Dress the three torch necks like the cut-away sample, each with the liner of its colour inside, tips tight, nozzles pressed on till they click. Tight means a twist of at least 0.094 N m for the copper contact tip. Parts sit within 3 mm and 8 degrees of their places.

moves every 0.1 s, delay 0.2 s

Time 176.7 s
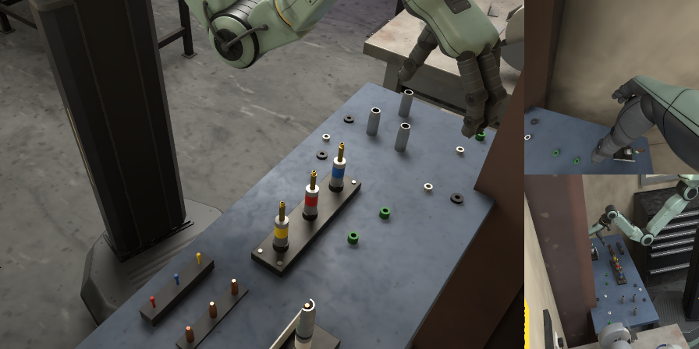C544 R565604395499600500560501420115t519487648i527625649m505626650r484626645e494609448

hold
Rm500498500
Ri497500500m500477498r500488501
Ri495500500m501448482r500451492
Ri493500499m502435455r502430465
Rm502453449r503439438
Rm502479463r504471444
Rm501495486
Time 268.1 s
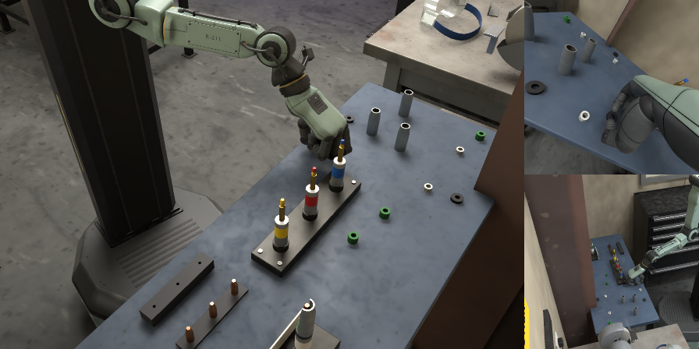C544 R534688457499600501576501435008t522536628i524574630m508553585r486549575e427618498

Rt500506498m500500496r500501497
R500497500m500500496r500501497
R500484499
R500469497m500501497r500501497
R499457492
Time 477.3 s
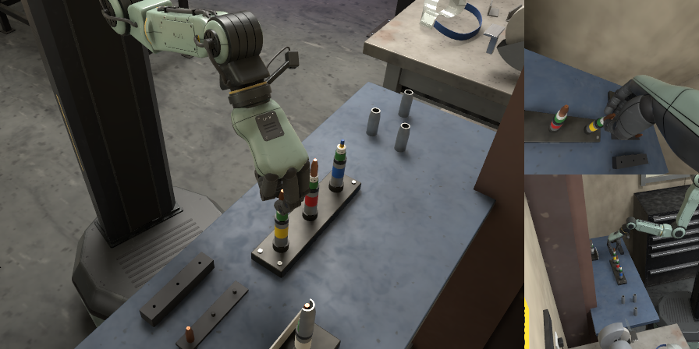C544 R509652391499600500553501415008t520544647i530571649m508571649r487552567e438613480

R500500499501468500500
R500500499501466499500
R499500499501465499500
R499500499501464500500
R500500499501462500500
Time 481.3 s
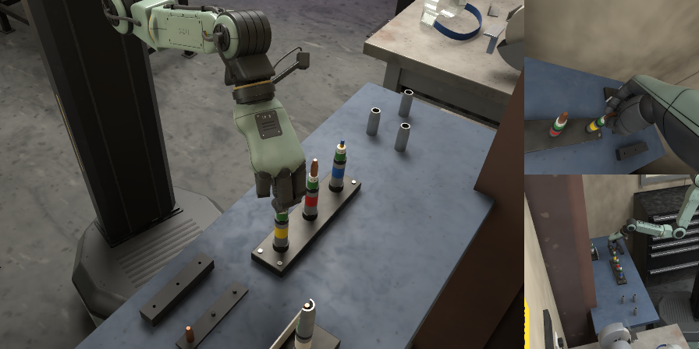C544 R509652392500600501528501404002t519548648i531571649m508568649r487552567e439613481

R501499497500536501500
R501499497500538501500
R501500497500541501500
R501500497500542501500
R500499497500542501500
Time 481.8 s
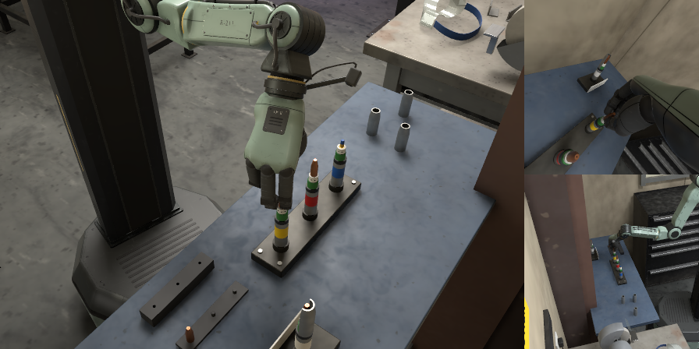C544 R510652392501600501463502407002t519548648i530570649m508567649r487552567e452608476

R499499497500540501500t502510497i499497499m500499500
R499499497500533501500t501504499i500499500
R498499497500523501500t500499500i500501500m500501500
R498499498501499501500
R498499499501475500500i500502500m500502500
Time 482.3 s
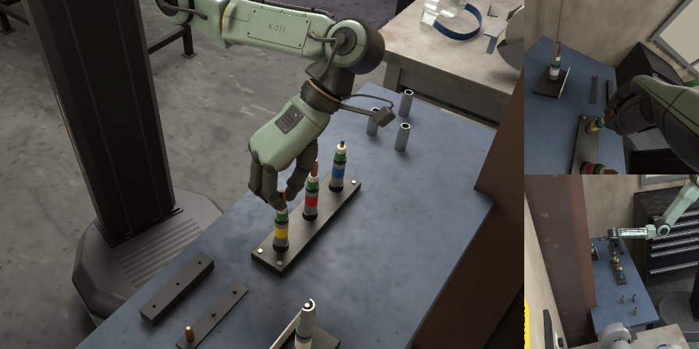C544 R511652391501600500410501456003t519547648i530570649m508567649r487552567e469597463

R498499501500462500500t501501499
R498499502499458500500t501500499i500502500m500502500
R498500501499457500500i500501500
R498501500500459500500t500501499i500499500
R499501500500461499500
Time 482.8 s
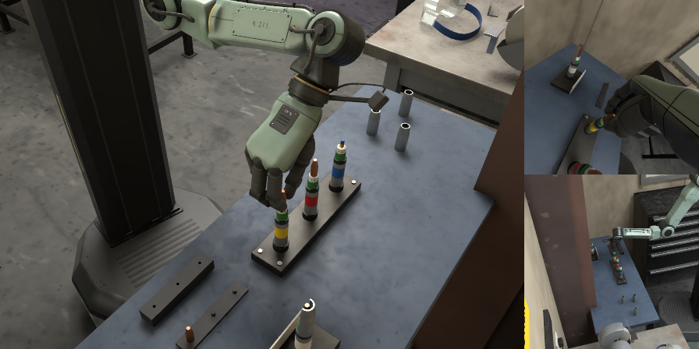C544 R510652391500600501436501423008t519544648i530572649m508569649r487552567e459604470

R499500500500463499500i500497500
R499500500499465499500
R499500500499467499500i500498500
R498500500500468499500
R498500499500468499500i500498500
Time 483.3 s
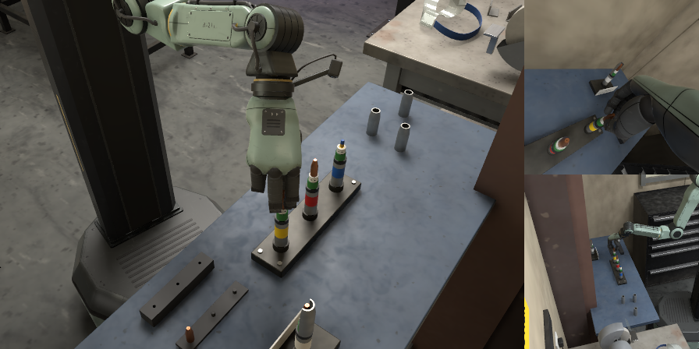C544 R510652392499600501503501400008t519544648i531571649m508570649r487552567e443611480

R499500499500469499500t500500501i499497499
R499500500500470499500
R499500499500470499500
R499500499500469500500i500497499
R499500499500469500500
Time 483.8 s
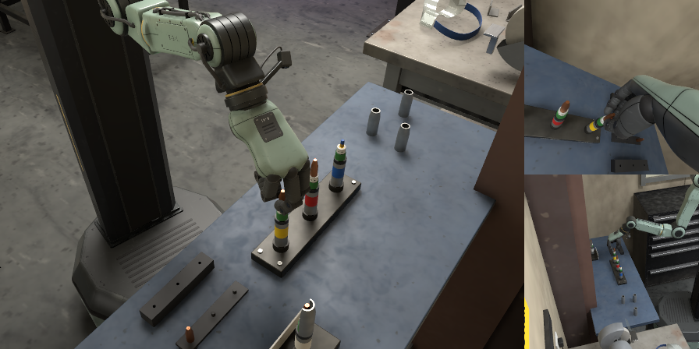C544 R509652391499600500559501419007t519544648i530570649m508570649r487552567e437613480

R499500499501468499500i500497499
R499500499501466500500i499497499
R499500498501465500500
R500501498501463500500
R500500498501461500500
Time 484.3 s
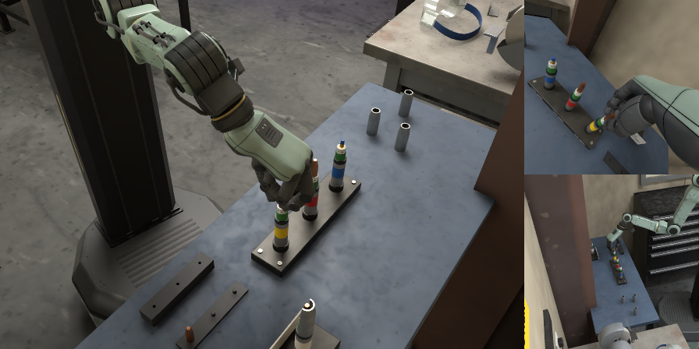C544 R509652391499600499595501467007t519544648i531569649m508570649r487552567e438610471

R499500498501460500500t500499500i500502501m500501501r500496512
R499500498501466500500i501504501m500497501r500496513
R500499499501476500500
R500499500501487500500m500495500
R500499500501495500500t501503499i500499500m500500499
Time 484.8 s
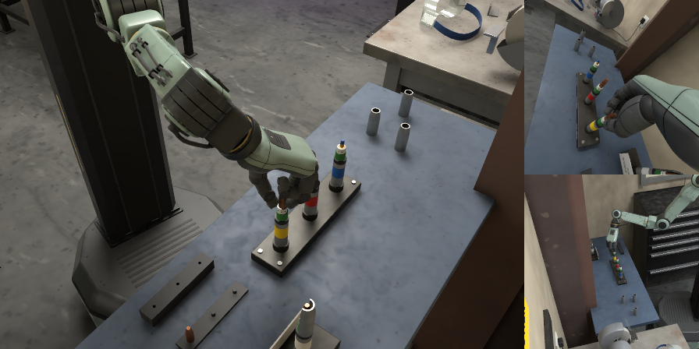C544 R509652390499600499593501536008t519544648i530571650m508571650r487548576e445601452

Rt501508498i499496499m500498498r500501497
Rt501513496i499494498m500496497r500500496
R499500501500502500500t501509497i499496499m500496498
R499499501500516500500t501506498r500500497
R500499502500533500500t501507498r500500497
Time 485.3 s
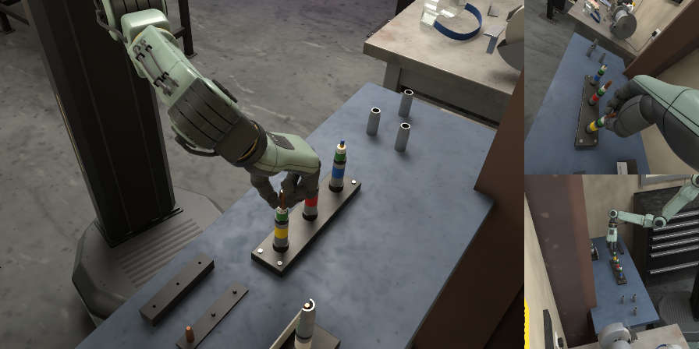C544 R509652390500600499588501547004t520547648i531570649m508569649r487549577e447598448

R500499502500540500500i499496499m499496498r500500497
R500499502499539500500t501510497i499495498m499495498r500501497
R500500501499538500500t502511496r500501497
R501500501499536500500t502511496i499494498m500494498r500501497
R501499501499534499500t502512496i499494498r500501497
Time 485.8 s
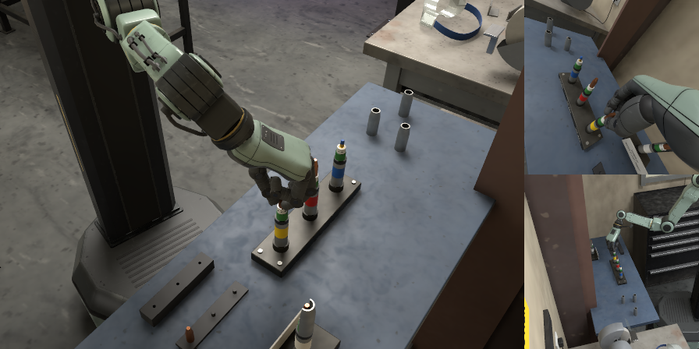C544 R508652391499600500600501493002t519548647i530570649m508568649r487549573e440607463

R501499500499532499500i499493498r500501497
R501499500499531500500r500501498
R501499500499530500500t502512496r500502498
R501499499500530500500
R501500499500530500500
